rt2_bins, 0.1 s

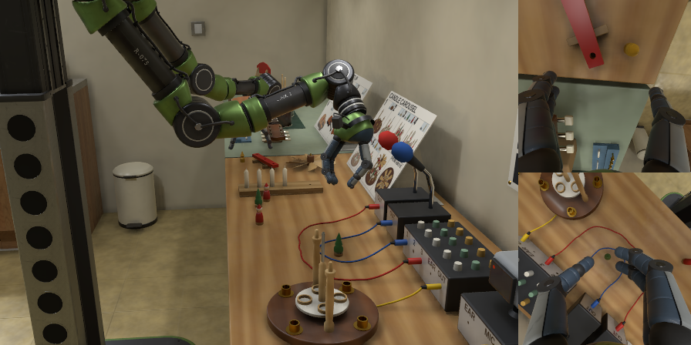R 607 -240 190, -28 -32 -91, -75 66 0, 29, tips 0 -24 146, 12 22 147, -12 23 147. L 442 594 50, 0 0 -100, -100 0 0, 126, tips 0 75 145, 12 -74 147, -12 -74 147. Base. Camera 355 -1336 576, 6 95 -31, 100 -7 -2

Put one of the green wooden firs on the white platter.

0 128 128 112 128 128 128 195 128 128 128 128 128 128 128 128 128 128 128 128 128 128 128 0 128 128 128 128 128 128 128 128 128 128 128 128
